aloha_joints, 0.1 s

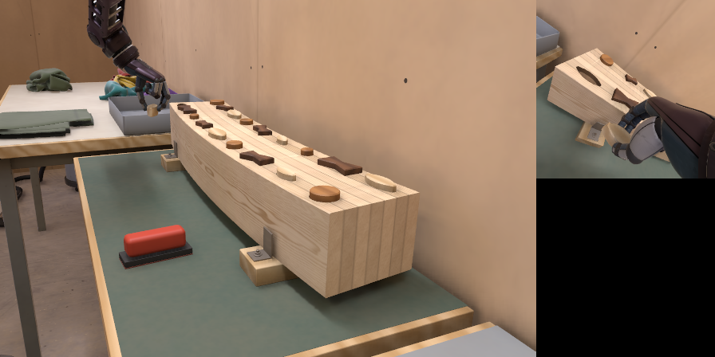R joints 80 43 -116 92 43 -74 122, 527 -267 924, -1 0 -100, 60 -80 0, 20, tips 12 22 104, 20 54 105, 5 55 105, -8 36 47, -18 35 43. Torso joints 790. Base. Camera -355 -1117 1126, 82 48 -31, 51 -86 1
[1.398, 0.753, -2.029, 1.608, 0.757, -1.287, 2.134, 0.25, 0.012, 0.022, 0.104, 0.020, 0.054, 0.105, 0.005, 0.055, 0.105, -0.008, 0.036, 0.047, -0.018, 0.035, 0.043, 0.790, 0.000, 0.000, 0.000]

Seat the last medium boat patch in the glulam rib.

[1.450, 0.675, -1.995, 1.441, 0.854, -1.236, 1.965, 0.06, 0.014, 0.039, 0.099, 0.019, 0.045, 0.103, 0.005, 0.046, 0.102, -0.008, 0.036, 0.047, -0.018, 0.035, 0.043, 0.789, 0.000, 0.000, 0.000]
